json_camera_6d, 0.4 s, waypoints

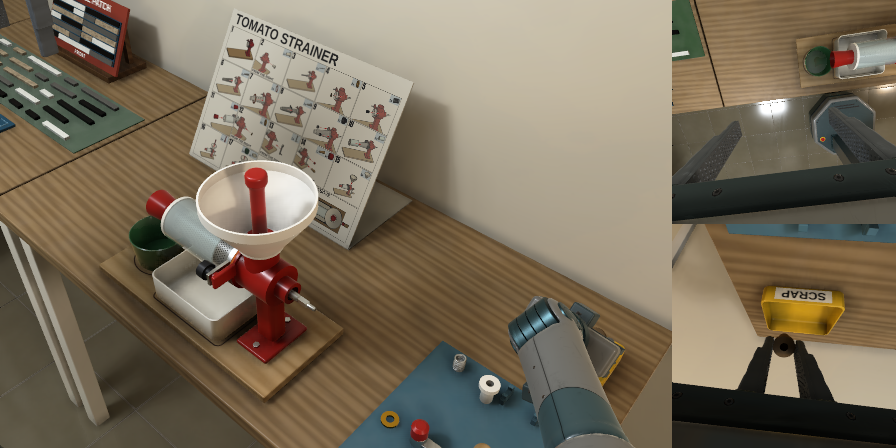R 399 175 1036, 55 16 82, -68 -49 55, 31. L -474 -289 1014, -2 76 65, 76 43 -49, 128. Base. Camera 888, 2 -76 -65
{"right": {"position": [0.399, 0.175, 1.036], "rotation": [-0.488, 0.858, 0.162, -0.679, -0.489, 0.548], "gripper": 0.031}, "left": {"position": [-0.474, -0.289, 1.014], "rotation": [0.652, -0.481, 0.586, 0.758, 0.433, -0.488], "gripper": 0.128}, "base": [0.000, 0.000, 0.000]}

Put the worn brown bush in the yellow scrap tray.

{"right": {"position": [0.405, 0.203, 1.071], "rotation": [-0.488, 0.858, 0.162, -0.679, -0.490, 0.547], "gripper": 0.021}, "left": {"position": [-0.474, -0.290, 1.014], "rotation": [0.652, -0.482, 0.586, 0.758, 0.433, -0.488], "gripper": 0.128}, "base": [0.000, 0.000, 0.000]}
